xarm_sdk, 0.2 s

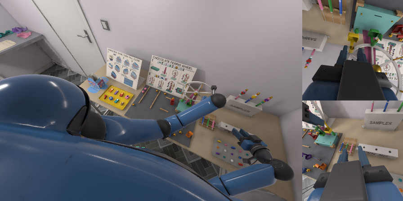R 483 -367 210, 78 30 -55, 36 -93 0, 34. L 609 -153 201, 52 0 -86, 1 100 0, 33. Base. Camera 95 29 823, 49 24 -84, 44 -90 0
right.set_servo_cartesian([482.6, -367.0, 209.7, -179.8, -57.0, 20.9])
right.set_gripper_position(307)
left.set_servo_cartesian([608.5, -152.5, 201.3, 179.9, 31.2, 179.5])
left.set_gripper_position(295)
base.move(0.0, 0.0, 0.0)

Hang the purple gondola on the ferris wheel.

right.set_servo_cartesian([475.2, -315.7, 200.6, -180.9, -54.7, 24.2])
left.set_servo_cartesian([593.2, -124.7, 214.8, 184.7, 29.9, 186.1])
base.move(0.1, 0.0, 0.0)
